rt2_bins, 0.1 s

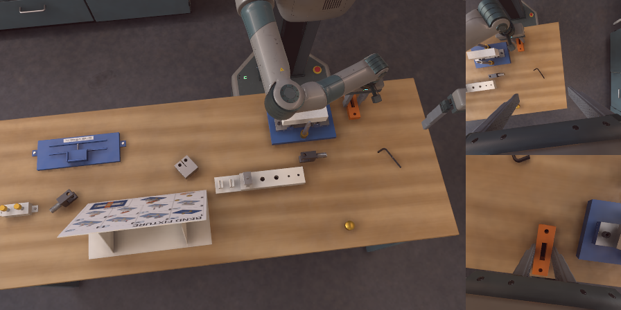R 393 128 15, 0 0 -100, -2 -100 0, 40. L 644 250 376, 0 0 -100, 0 100 0, 128. Base. Camera 1017 -410 1413, -32 4 -95, 12 99 0

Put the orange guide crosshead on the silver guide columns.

0 128 128 134 128 128 128 196 128 128 128 128 128 128 0 128 128 128
